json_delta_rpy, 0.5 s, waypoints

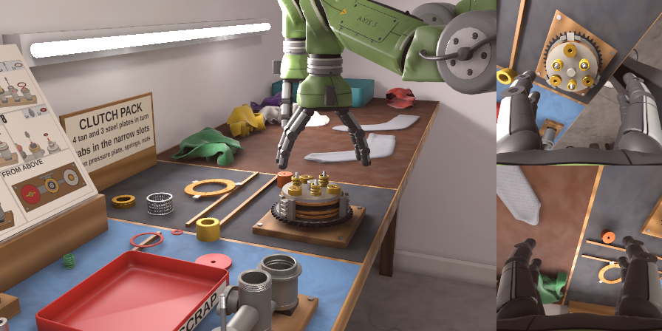R 455 -338 141, 1 0 -100, -12 99 0, 126, tips 18 -74 147, 18 74 147, -18 74 147, -18 -74 147. L 354 -54 131, 0 0 -100, -94 -33 0, 126, tips 18 75 147, 18 -74 147, -18 -74 146, -18 74 146. Base. Camera 247 833 391, 25 -92 -29, -96 -26 -1

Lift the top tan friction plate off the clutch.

{"right": {"position": {"x": 0.0, "y": 0.2, "z": 0.1}}, "left": {"position": {"x": 11.3, "y": -3.4, "z": 0.2}, "rotation": {"roll": -0.2, "pitch": 0.0, "yaw": -14.0}, "thumb": {"thumb_x": 0.0, "thumb_y": -0.7, "thumb_z": -0.3}, "index": {"index_x": 0.0, "index_y": 0.1, "index_z": 0.1}, "middle": {"middle_x": 0.0, "middle_y": 0.0, "middle_z": -0.2}, "ring": {"ring_x": 0.0, "ring_y": 0.0, "ring_z": -0.2}}}
